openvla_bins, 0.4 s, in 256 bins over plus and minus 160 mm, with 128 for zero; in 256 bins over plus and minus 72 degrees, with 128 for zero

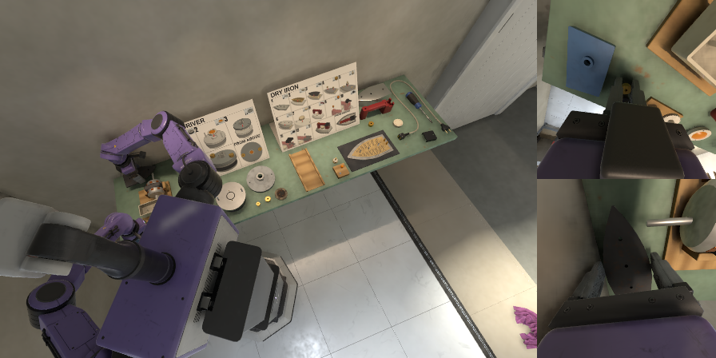R -623 -26 1247, 8 41 91, 47 79 -39, 80. L -533 252 1141, 9 43 90, 73 -65 24, 17. Base. Camera 1108, -9 -42 -90

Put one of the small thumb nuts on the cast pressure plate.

128 128 128 128 128 128 190 126 120 112 128 128 128 1 128 128 128
